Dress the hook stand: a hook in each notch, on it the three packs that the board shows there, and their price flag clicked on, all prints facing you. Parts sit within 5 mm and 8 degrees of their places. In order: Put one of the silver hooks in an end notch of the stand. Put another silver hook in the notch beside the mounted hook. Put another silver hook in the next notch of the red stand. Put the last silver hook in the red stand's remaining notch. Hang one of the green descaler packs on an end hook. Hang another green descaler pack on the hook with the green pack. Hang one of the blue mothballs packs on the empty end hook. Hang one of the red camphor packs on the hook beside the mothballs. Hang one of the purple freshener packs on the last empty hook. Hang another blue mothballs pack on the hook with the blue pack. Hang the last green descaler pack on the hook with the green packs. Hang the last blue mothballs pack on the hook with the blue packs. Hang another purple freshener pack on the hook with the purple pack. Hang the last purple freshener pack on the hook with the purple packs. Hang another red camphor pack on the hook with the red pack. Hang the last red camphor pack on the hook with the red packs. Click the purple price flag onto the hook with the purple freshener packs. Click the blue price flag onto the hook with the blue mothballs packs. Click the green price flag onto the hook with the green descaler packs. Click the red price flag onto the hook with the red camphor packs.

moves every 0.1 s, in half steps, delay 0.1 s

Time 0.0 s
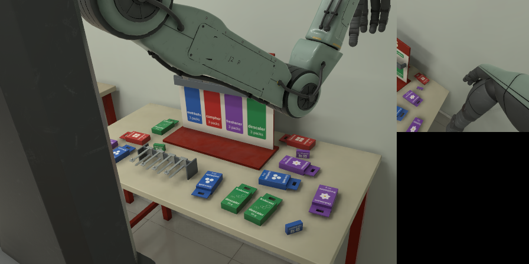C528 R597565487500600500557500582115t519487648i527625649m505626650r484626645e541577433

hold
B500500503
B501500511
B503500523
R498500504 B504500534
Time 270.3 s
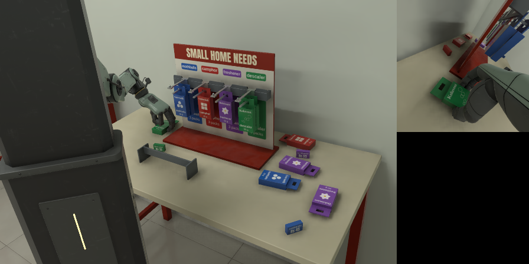C528 R444687622505600508583500444052t520519649i531590650m509591650r487549572e410610548

Rr500501497
hold
hold
Rr500502499
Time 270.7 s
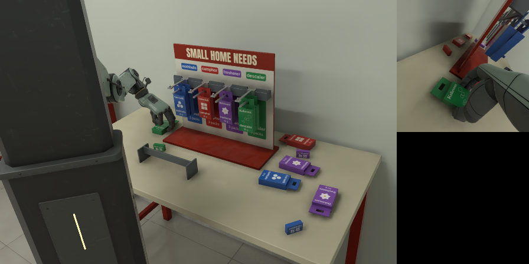C528 R444687622505600508583500444052t520519649i531590650m509591650r487550568e410610548

R500492500e500488503
R500476500e500474503
R500460500e501462502
R499450498e500458500
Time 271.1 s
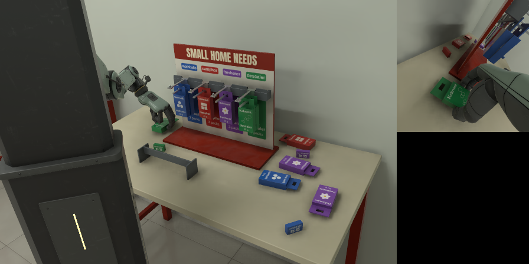C528 R444683622505600508583500444052t520519649i531590650m509591650r487552567e410607548

R499444498e500458497
R500450500e500458500
R500456500e501456502
R500458500e501456502
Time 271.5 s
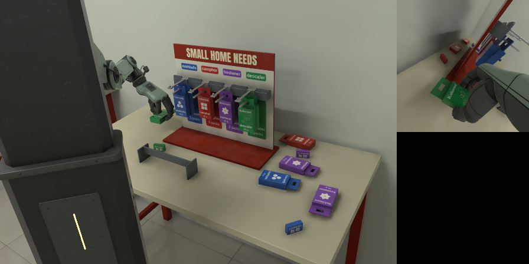C528 R444672622505600508583500444052t520519649i531590650m509591650r487552567e410598547

R500462500e500454503
R500472500e500454507
R500486500
hold
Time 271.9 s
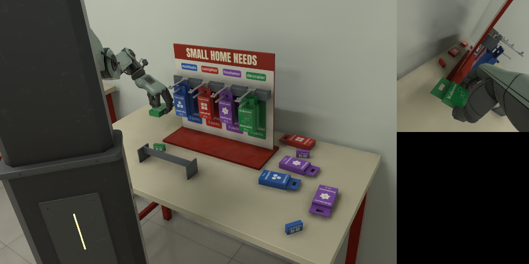C528 R444665622505600508583500444052t520519649i531590650m509591650r487552567e410588548

hold
hold
hold
R500500497504500499500
R498500494510500497500
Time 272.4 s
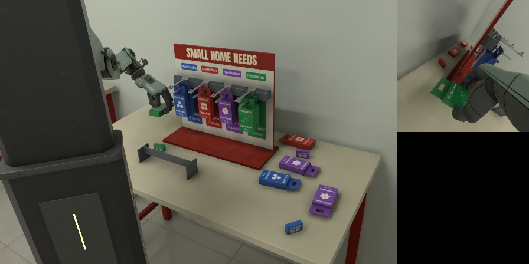C528 R444665622505600508583500444052t520519649i531590650m508591650r487552567e410587548

R496500491516500495500
R495498486521500492500
R494496479523500490500
R495494474524500489500
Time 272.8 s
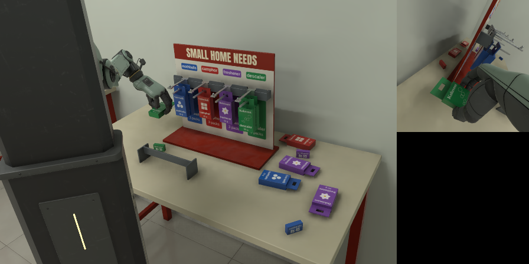C528 R443665621509598519583503444052t520519649i531590650m508591650r487552567e408596538

R493494468526500488500
R491494462526500485500
R489494456526500481500
R487496452526498481500t502517497
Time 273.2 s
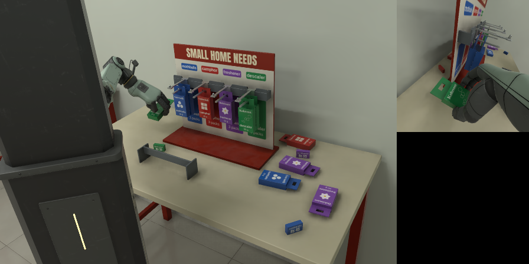C528 R442663614518591538584506445052t520519649i531590650m508591650r487552567e406607521

R490496453526498481500
R492494453524498479500
R495496454523498478500
R497498452523496478500
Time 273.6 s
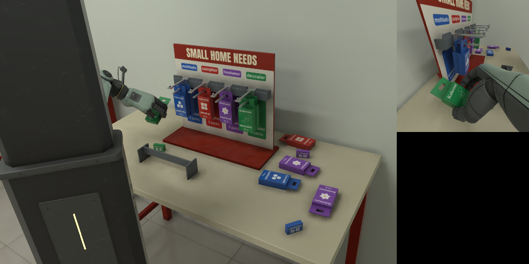C528 R440661605530578554585504448052t520519649i531591650m509591650r487552567e404614501

R502500453523494478500
R511500454523494478500
R516502455523494478500
R519504456523494478500
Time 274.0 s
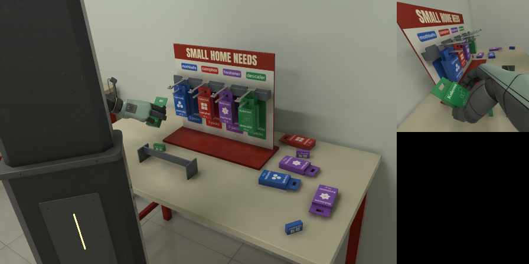C528 R442660595540562568587498451052t520519649i531591650m508591650r487552567e405617485

R528506457522494476500
R538506457522494476500
R548506457522496479500
R555506457521498482500t501516498m499493499
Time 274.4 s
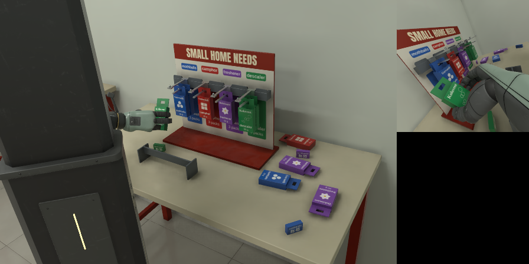C528 R448660586545541579589490455052t520519649i531591650m508591650r487552567e407617472

R560506457521498484500
R564506455519500486500
R568502454517502490500
R571498455517504492500
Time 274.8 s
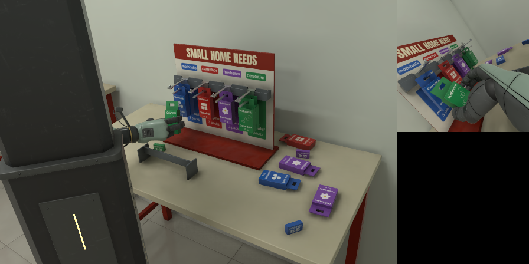C528 R461660576547523585588486455052t520519649i531591650m508591650r487552567e406617464

R569496451515506494500
R566494448515506494500
R566490448515506496500
R568488447515508496500
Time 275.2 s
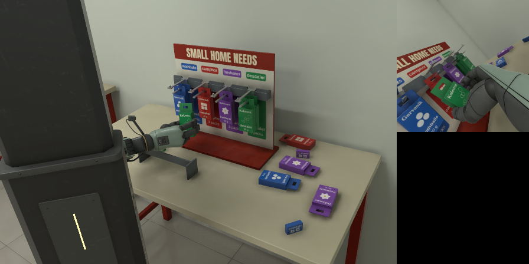C528 R476659566550510586587487452052t520519649i531591650m508591650r487552567e402616461

R568486447515510496500
R569486449513508498500
R567486445512508499500
R563486443513508500500
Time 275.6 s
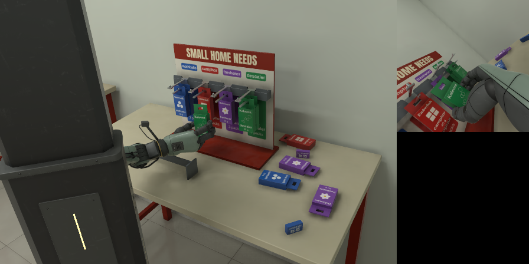C528 R491656554553500585585490448052t520519649i531591650m508591650r487552567e398616461

R561486445513506500500
R562484449511506502500
R559482451510506503500
R554482455508506504500
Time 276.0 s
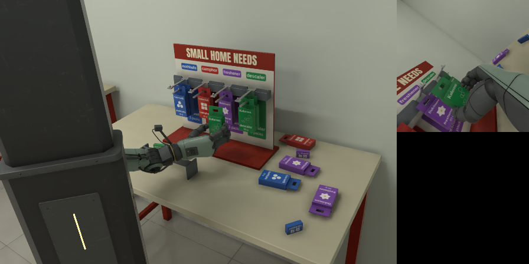C528 R504653542555493583583496445052t520519649i531591650m508591650r487552567e394616464

R551488462506504505500
R549492469505504506500
R540494487504504505500
R529494508
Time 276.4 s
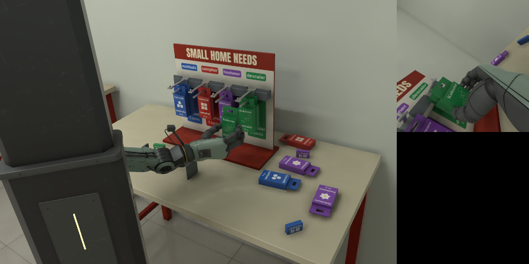C528 R515651534557492582582502443052t520519649i531591650m508591650r487552567e394616468

R516496511
hold
Rt500516498
hold
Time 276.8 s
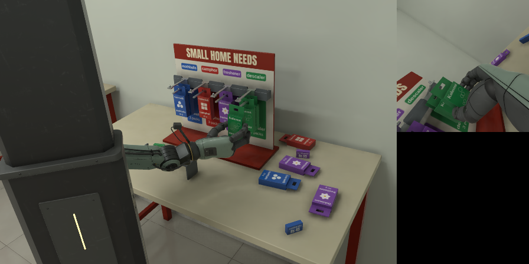C528 R519650535558491581581503442052t520519649i531591650m508591650r487552567e396617470

hold
hold
hold
hold
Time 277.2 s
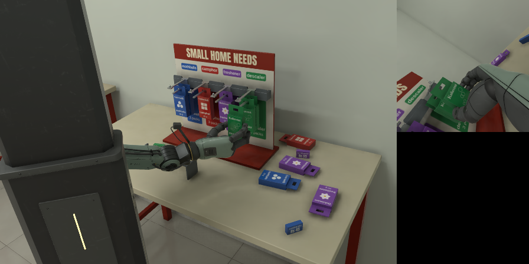C528 R519650535558491581581503442052t519519649i531591650m508591650r487552567e396617470

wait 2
R504498502
R506496505
R508496507
R508496507502498499500
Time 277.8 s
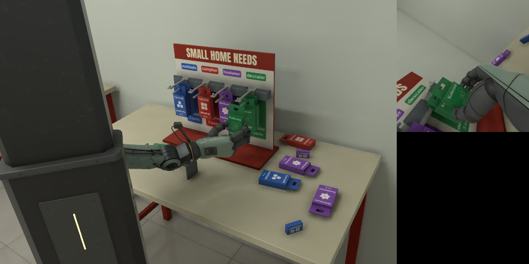C528 R520650535558491581581503442052t519519649i531591650m508591650r487552567e397617470

R506498508
R506498508
R504498509
R506498511
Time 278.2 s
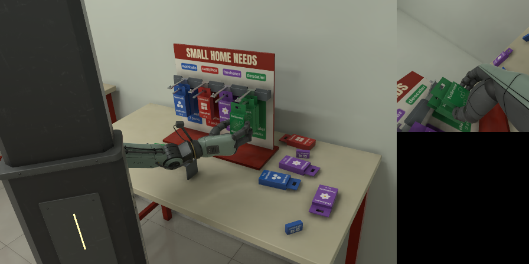C528 R521649537557490581582503443052t519519649i531591650m508591650r487552567e399617471

R507498510
R506500508
R506500508
R506500508
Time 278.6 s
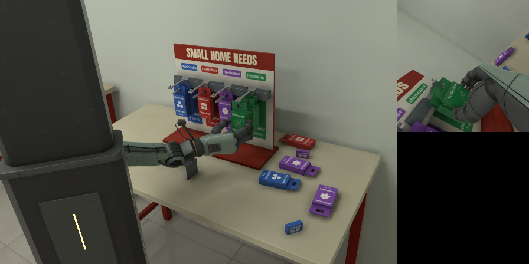C528 R523649539557490581582503443052t519519649i531591650m508591650r487552567e401617472

R507500510
R507500510
R507500510
R506500511
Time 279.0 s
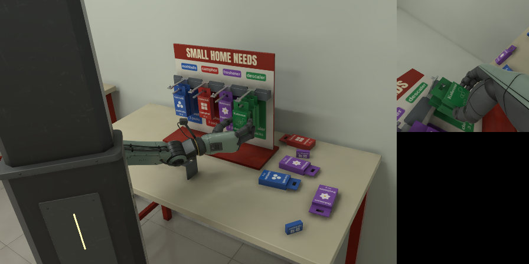C528 R524649541557490581582503443052t519519649i531591650m508591650r487552567e403617473

R506498511
R506498508
R506500508t502516498m500492498
R504502505
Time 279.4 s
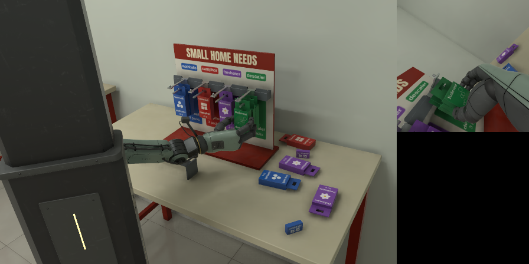C528 R526649544557490581582503443052t519519649i531591650m508591650r487552567e405617474

R501506502
hold
hold
hold
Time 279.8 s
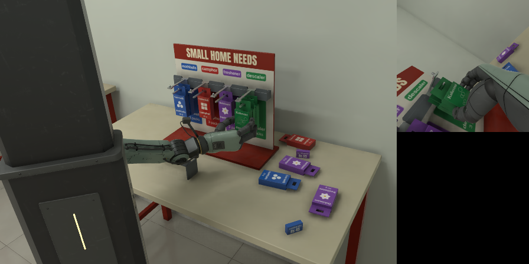C528 R526650544557490581582503443052t519519649i531591650m508591650r487552567e406617475

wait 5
Rt501510499i500495500m500495499
Rt500502500i500499500m500499500
Rt500499500i500501500m500501500
hold
Rt500499500i500501500m500501500
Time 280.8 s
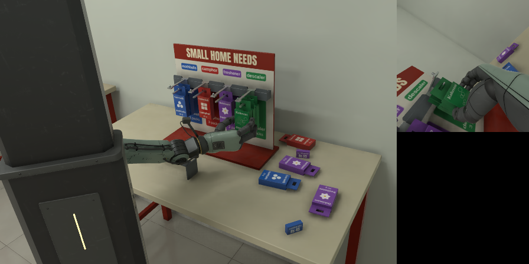C528 R526650544557490581582503443055t519518649i531592650m508592650r487552567e406617475

Ri500501500m500501500
Rt500496500i500504500m500504500
Rt501494500i500506500m500507500r500498505
Rt501496500r500499506
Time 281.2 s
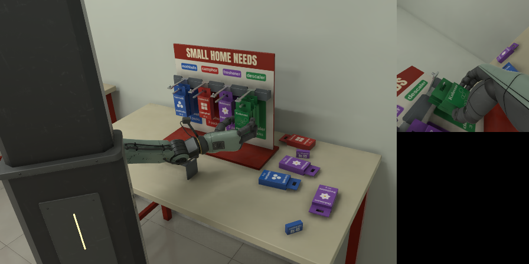C528 R526650544557490581582503443059t519516649i531594650m508594650r487552567e406617475

Rt500499500r500499506
Rt500501500r500499506
Rr500498505
Rr500498504
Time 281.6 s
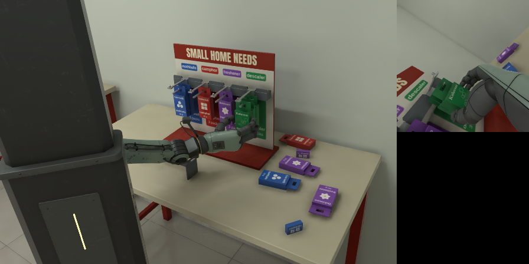C528 R526650544557490581582503443067t520512649i531598650m508600650r487550575e406617475

hold
hold
R490500483t500499500i500502500m500501500r500500501
R478500467
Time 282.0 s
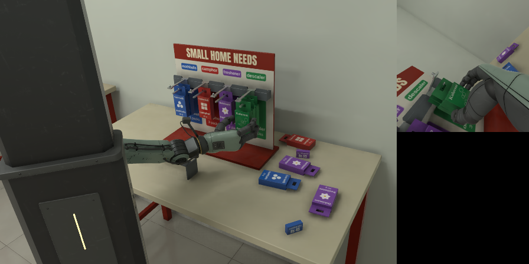C528 R526650544557490581582503443067t520513649i531598650m508600650r487548579e406617475

R470502453499500498500
R468502447495500496500t500499500
R476502451490500493500
R488500464487500490500
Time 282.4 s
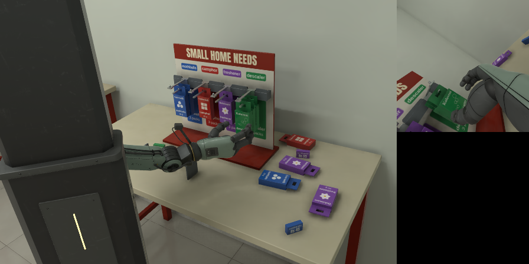C528 R519650533557492582582500443069t520512649i531600650m508600650r487548580e397617470

R502502476484500485500
R512508483480500483500
R519510488478498484500
R519510488476496485500
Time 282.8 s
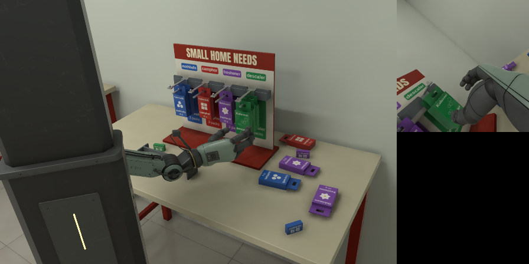C528 R520652528556498583581482445069t520512649i531600650m508600650r487548580e396617471

R519508488476494485500
R518508487478494487500
R518508487478494487500
R516510488478494487500
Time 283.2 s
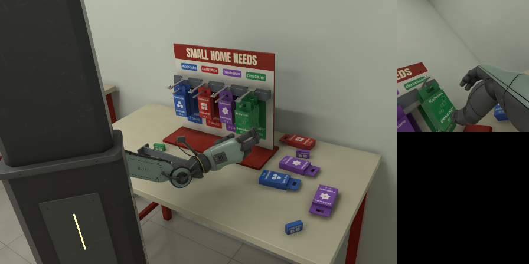C528 R524654526552507585581464453069t520512649i531600650m508600650r487548580e401617474

R517506490479492488500
R517506490477490490500
R519506488476490491500
R516508488476488491500
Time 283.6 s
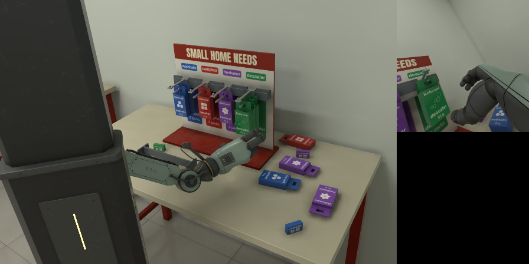C528 R528656523548518586579449467070t520512649i531600650m508600650r487548580e407617476

R516506488476488491500
R516504488476488491500
R516506488474486492500
R517506490475484494500
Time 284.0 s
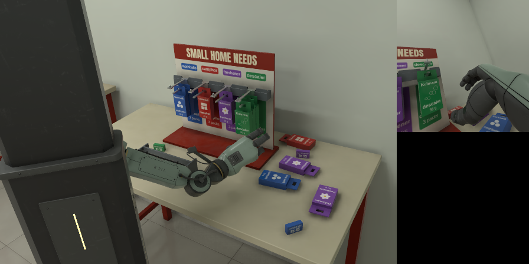C528 R531658521541531586578439485070t520512649i531600650m508600650r487548580e412617475

R520506490474484495500
R522506489474484495500
R520504490474484495500
R517504490472484496500
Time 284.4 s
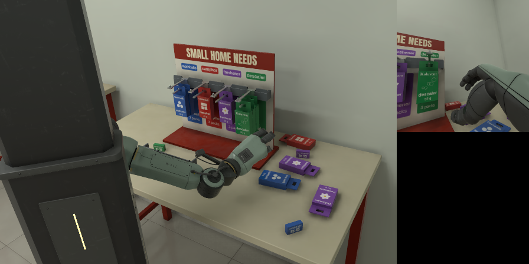C528 R535661518532546583575435507070t520512649i531600650m508600650r487548580e420616474

R517504490473482498500
R517504490473482498500
R517504492472484499500
R515506494472484499500
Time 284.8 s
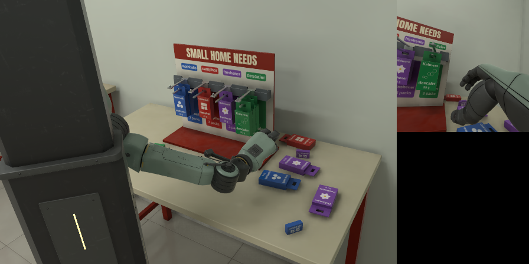C528 R538663515523562575571437531070t520512649i531600650m508600650r487548580e427615472

R515506494472484499500
R515504494473484500500
R512506493473484500500
R512506493471484502500
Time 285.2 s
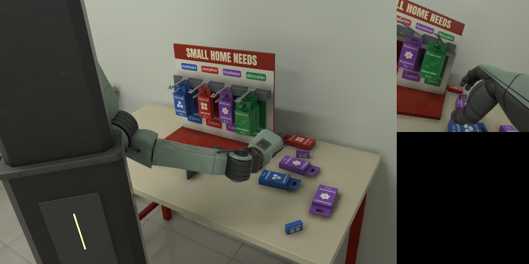C528 R541665514515577562566445552070t520512649i531600650m508600650r487548580e434613471

R512506493471486502500
R514504495471486502500
R510504497471486502500
R513504498470486503500
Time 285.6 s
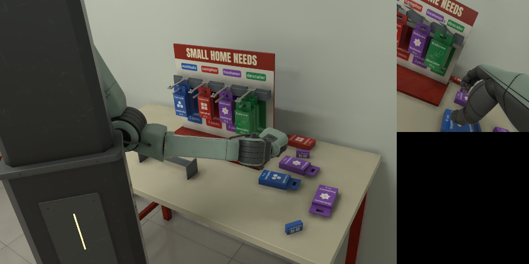C528 R544667511508589545560460570070t520512649i531600650m508600650r487548580e441611471

R515506496471486504500
R516506495471488504500
R515506496471490504500
R513506498472490506500
